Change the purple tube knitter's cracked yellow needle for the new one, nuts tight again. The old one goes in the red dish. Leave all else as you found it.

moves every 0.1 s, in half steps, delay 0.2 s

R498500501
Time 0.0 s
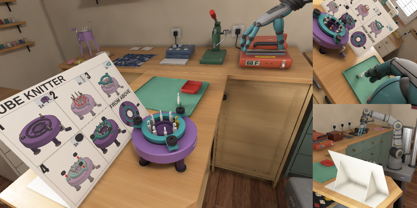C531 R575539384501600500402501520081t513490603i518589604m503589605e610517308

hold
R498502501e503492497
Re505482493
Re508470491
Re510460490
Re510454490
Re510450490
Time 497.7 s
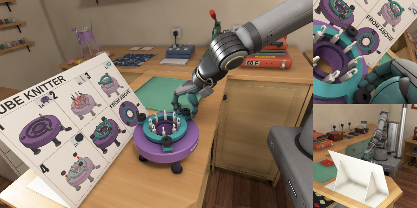C531 R514575361502600499418502558036t513515604i517564605m503564606e607499340

R494496499501432504500
hold
hold
hold
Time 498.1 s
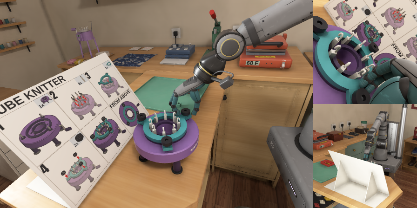C531 R514575361501600500401501514036t513515604i517563605m503564606e611499342

hold
hold
Rt500505500i500495500m500494500
hold
Rt500505500m500494500
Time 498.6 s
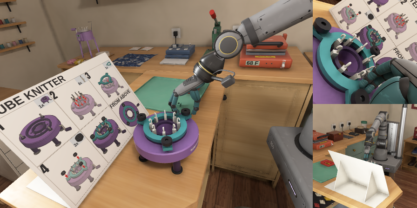C531 R514574361500600500401500510036t513515604i518564605m503564606e611499343

Rt500504500i500496500m500494499
Rt500504500i500496500m500494499
Rt500504500i500496500m500494500
Rt500499500i500496500m501500500
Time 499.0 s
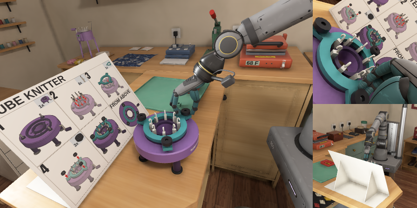C531 R514574361500600500401500510025t513520605i518558605m503557606e611499343

Ri500495500
R500500500499510498500t500508498i500497499m500496498
R500500500499530498500t501516496i500493498m500493498
R500500500500550500500t501517496i500492497m500493498
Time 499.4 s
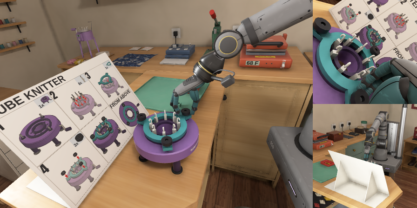C531 R514574361500600500401500511023t513520605i518554606m504556606e611499343

R498500501500562500500t501515496
R498500501500568500500i499491497m500492497
R498500501500570500500t502516495i499490497m500491497
R500500503501576502500t502518494i499488496m501490496
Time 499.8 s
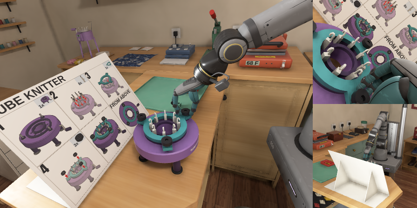C531 R514575361501600499407501536019t512523604i518554605m503556606e611499341

R500500503501590502500t502519494
R498500504501602502500
R500500503501610502500
R500500503501612502500
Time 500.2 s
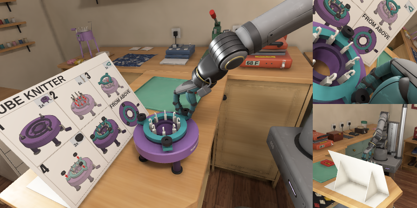C531 R513575361501600499431501573019t513524604i518554605m504555606e607499340

R501500504503614500500e409520502
R503500503502614499500
R501500502500614500500
R501500502500614500500
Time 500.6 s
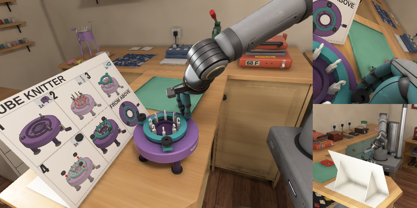C531 R513575362499600499488501599019t513523604i518554605m504555605e595501342

R501500502500614500500
R501500502502598499500
R502500499502562499500
R502500499500530500500t501517495i499490497
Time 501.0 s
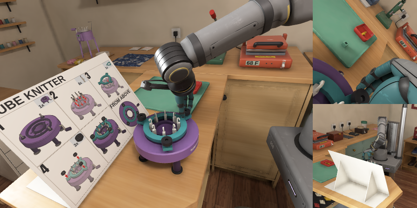C531 R513575363499600499550501587019t513523604i518554605m504555605e580507342

Rt501514496i499492497m500492497
Rt501516495i499490497m500491497
Rt501518494i499489496m500490496
Rt501516495i499490497m500492497
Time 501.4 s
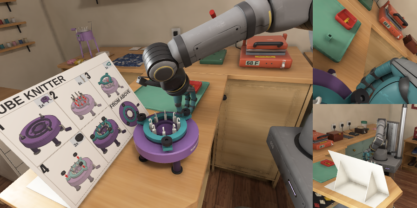C531 R513575363499600500566501575019t514523604i518554605m504555605e574510342

Rt500506499i500496499m500497499
Rt500499500i500501500m500501500
Rt500499500i500501500m500501500
Rt500498500i500502500m500502500
Rt500498500i500502500m500502500
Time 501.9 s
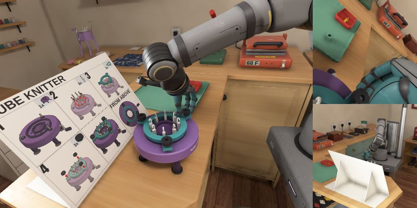C531 R513575363499600500566501575021t514522605i519555605m504556606e574510342

Rt499495500i500505500m500505500
Rt499494500i499508500m500506500
hold
R500498503i499503500
hold
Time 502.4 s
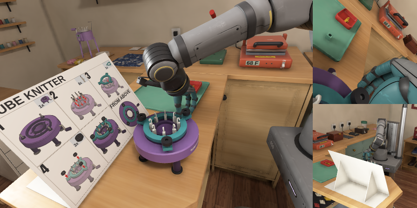C531 R513575363499600500566501575031t513518605i519561605m504561606e574510342

hold
R500500503500496500500
R498500501500460500500
R498500501500416500500
R500498500500382500500
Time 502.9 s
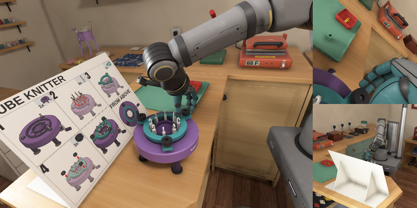C531 R513574363499600500566501576036t513515605i518564605m504564606e575510342

R502498499502366499500
R500498497502360499500
R500500497502358499500
R500500497500358500500
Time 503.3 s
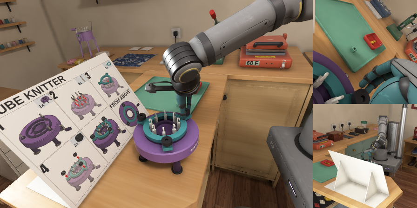C531 R513575363499600499517501599036t513515605i518564605m504564606e586504341

R503500497500360500500
R502498499500368500500
R501498502500380503500
R500496503500394503500
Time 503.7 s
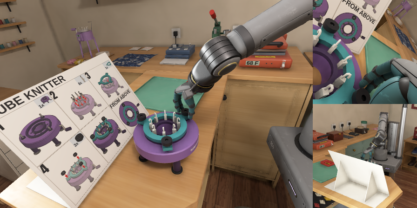C531 R513575361501600499441502581036t513515605i518564605m504564606e603500341

R497496503500404503500
R494496499501424504500
hold
R496498501500478503500
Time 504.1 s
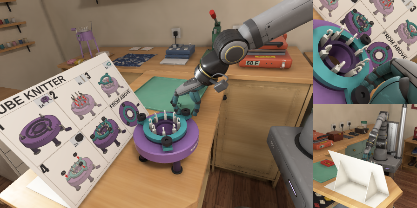C531 R515575362502600500405502530036t513515605i515563605m504564606e611499342

hold
hold
hold
hold
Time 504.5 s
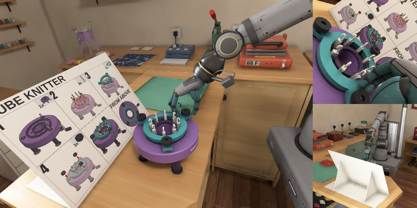C531 R514575361500600500401500510036t513515605i518563605m504564606e611499343

Rt500504500i500497500m500496500
Rt500506500i500495500m500494500
Ri500495500
Rt500505500i500495500m500494499
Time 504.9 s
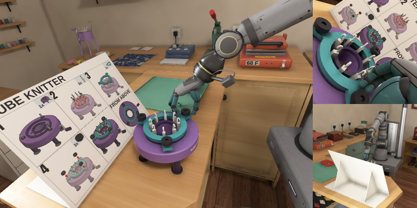C531 R514575361500600500400500510033t513516605i518562605m504562606e611499343

Rt500505500i500495500m500494500
Rt499500500i500495500m500494500
R498500501499506498500i500497500m500500499
R500500500499524498500t500511497i500494498m500496498
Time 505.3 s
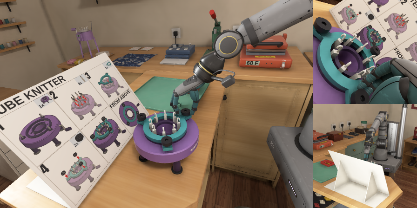C531 R514575361500600500400500510023t513521605i518556606m504556606e611499343

R501500502499544498500t502522493i500489496m500493497
R501500502500560500500t503525491i499487495m500491497
R498500501500568500500t503520494i499489496m500492497
R498498501501570502500t503521492i499487495m501490496
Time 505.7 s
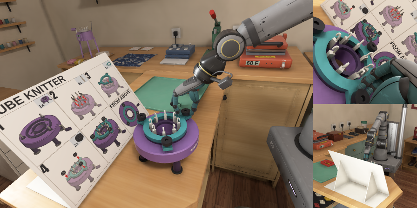C531 R514575361501600499403501524020t513523604i518555605m503556606e611499343

R498498504501574502500t502523492i499485495m501489496
R498498504501586502500t502524491i499484495
R498498504501598502500
R498498504501608502500t501522492i500486495m500490496
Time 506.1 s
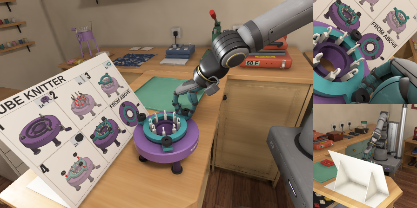C531 R513575361501600499420501560019t514524604i517555605m503556605e609499341

R498498504501614502500t502524491i500484494m500489496
R498498504501614502500t501524490
R500498503501614502500m501490496
R501498502500614500500
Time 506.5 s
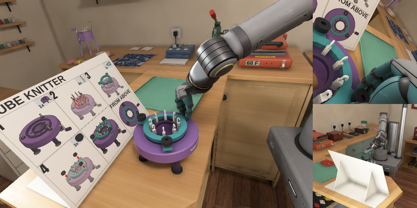C531 R513575362500600499467501595018t514524604i518554605m503555605e599500341

R503498503500614500500
R504498502500614500500t501517495i499491497m501492497
R504498502500604500500
R503498500502574499500
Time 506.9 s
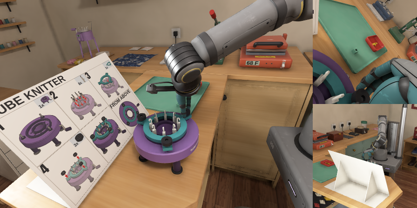C531 R513575363499600499531501595019t513524604i518554605m503556605e584505342

Rt503518494
Rt504521493i499489496m500490496
Rt505523492i499487496m500489496
Rt505525490i498486495m500488495
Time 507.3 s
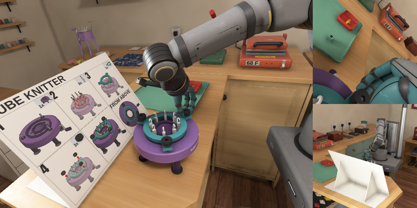C531 R513575363499600500565500576019t511523604i519554605m504557606e575510343

Rt505524491m500489495
Rt502512497i499494498m500494498
R502498499498500501500t500499500i501500500m500500501
Rt500499500i501501500m500501500
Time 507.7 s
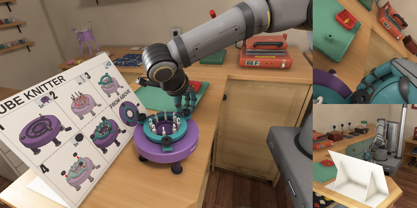C531 R513575363499600501566500575019t512523604i518554605m504556605e574510343

Rt500498500i500501500m500502500
Rt500498500i500502500m500502500
Rt500497500i500503500m500503500
Rt500494500i499507500m500505499
R501500502t501495500i499508500m500504499
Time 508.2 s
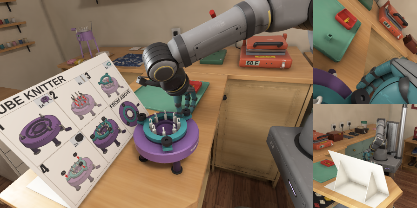C531 R513574363499600500566501575024t512521604i519556605m504559606e574510343

R501500502i499505500
Ri499501500
hold
hold
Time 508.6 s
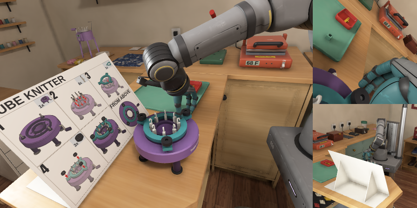C531 R513575363499600500566501575035t512516604i518564605m504563605e574510343

R500498503500472500500
R498500501500430500500
R500498500500390500500
R500498500502368499500
R502498499502360499500
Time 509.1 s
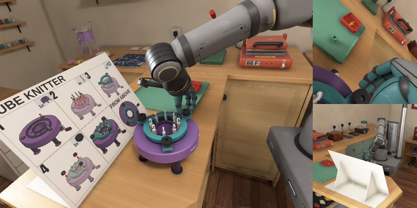C531 R513575363499600500555501583035t512515604i518563605m504564605e577508343

R502500499502358499500
R502500499500358500500
R500498497500358500500
R502498499500366500500
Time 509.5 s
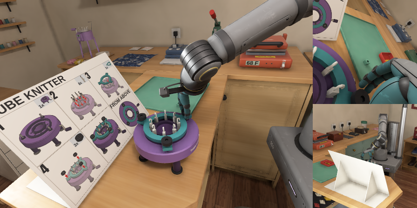C531 R513575362500600499483501599035t512515604i518563605m504564605e594501342

R500498500501378502500
R500498503500392503500
R498496504500404503500
R497496503500418503500
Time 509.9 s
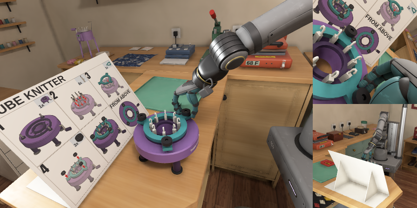C531 R514575361502600499419502559035t512515604i518563605m504564605e608499340

R495498504501446504500
hold
hold
hold
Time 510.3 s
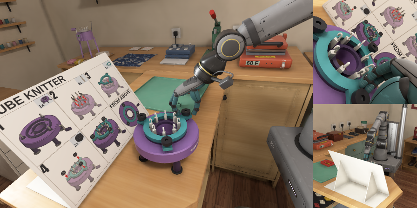C531 R514575361501600500401501515035t512515604i517563605m504564605e611499343

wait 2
Rt500502500i500498500m500498500
Rt500505500i500495500m500495500
R501500502
Rt500505500i500495500m500495500
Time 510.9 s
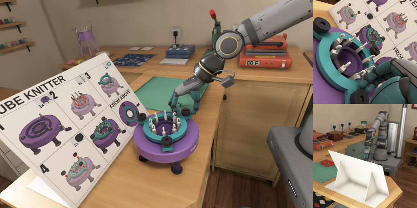C531 R514575361500600500401500511035t512516604i517563605m504563605e611499343

Rt500504500i500495500m500495500
Rt500499500i500495500m500495500
R498500501500500497500i500495500m500495500
Rt500505499i500497499m500499499
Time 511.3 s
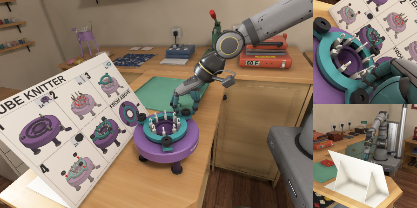C531 R514575361500600500401500511024t513520605i517557605m504557605e611499343

Rt502521494i500488495m500495497
R501500502500500500500t504534486i499479491m500490495
Rt505537482i499475489m500487495
R500498500500516500500
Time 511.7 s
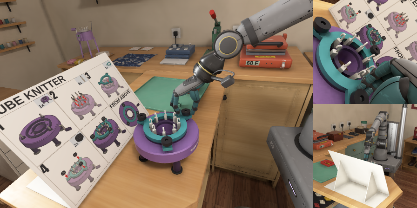C531 R514575361501600500401501511021t512521604i518555605m504555605e611499343

R500498500500534500500i500475489
R498498501500550500500
R498498501500558500500m501487494
R497498503500546500500
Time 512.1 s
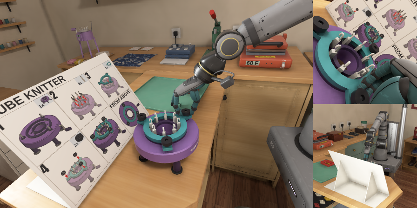C531 R514575361501600500402501518019t511523604i517554605m503554605e611499342

hold
R500498503498514501500t511535483
hold
Rt512536482
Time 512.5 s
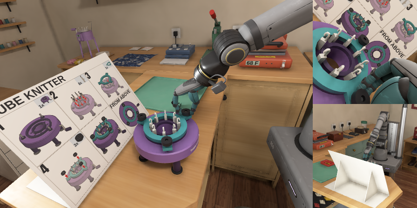C531 R514575361501600500409501542018t507523604i517553605m504555605e610499341

R500498503500500500500
hold
hold
Rt513536482
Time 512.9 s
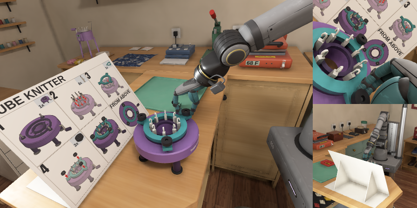C531 R514575361500600500410501544018t508523604i517553605m504555605e610499341

R500498503500506500500
R500500503500520500500
R498500501500532500500
R498498501500540500500
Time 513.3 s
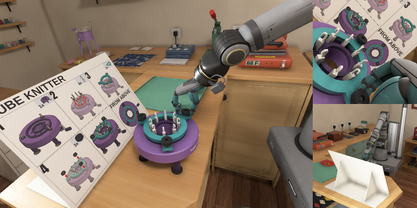C531 R514575361500600500410501544019t510523604i517554605m504554605e610499341

R498498501500538500500
R498498501501528502500
hold
hold
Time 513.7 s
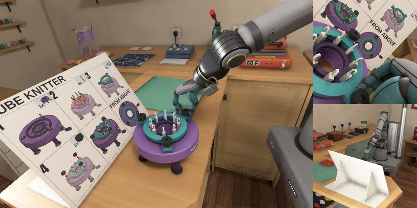C531 R514575361500600499420501560019t510523604i517554605m504554605e609499340

Rt512537481
hold
hold
hold
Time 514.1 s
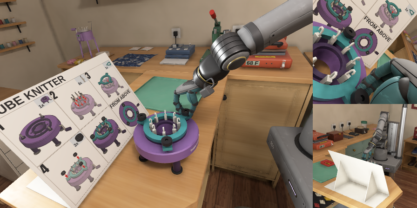C531 R513575361500600500424500565019t510523604i517554605m504554605e608499340

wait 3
R498498501499512498500
R498498501499524498500t513537481
R498498501500532500500
R498498501500534500500
hold
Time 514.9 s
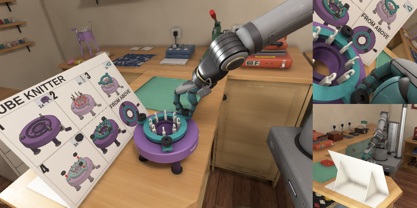C531 R513575362500600500429501570019t511523604i517554605m504554605e607499340

R497498500500514500500
hold
hold
hold
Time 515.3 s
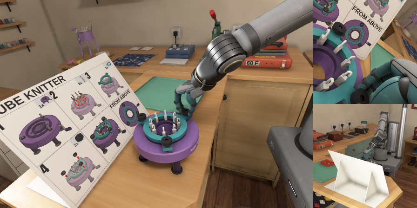C531 R513575362500600500438500578019t511523604i517554605m504554605e605499340

Rt513538480m499488495
R498498501500508500500
R498498501500518500500
R498498501500528500500
R503498503500534500500t497532482i500475488m502486494
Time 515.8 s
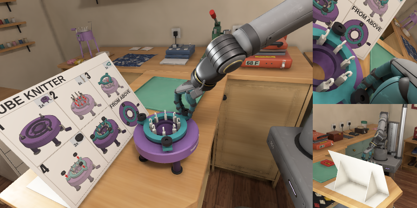C531 R513575362500600500438500579019t512523604i517554605m502554605e605499340

R504500499500530500500t493509497i500485493m501492498
Rt493506498i500487494
hold
Rt493508495m501495497
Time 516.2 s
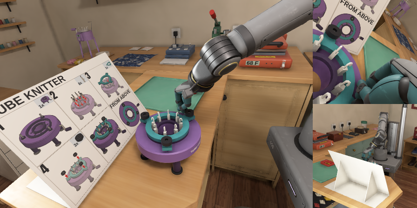C531 R513574362500600500452500588000t524551593i516540600m503545602e601500341

hold
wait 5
Rt493511494i499486493m501491497
hold
Rt493511493
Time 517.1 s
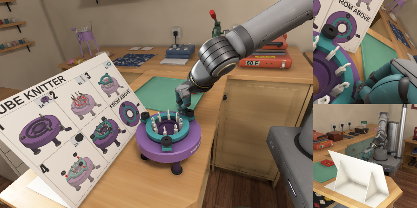C531 R513574362500600500455500590000t525550595i517539601m504544602e601500341

Rt493513492i499485492m499491496
Ri499485491m499491495
R502496496m499491495
R500490497t493513491i499484491
R500482497m499491495
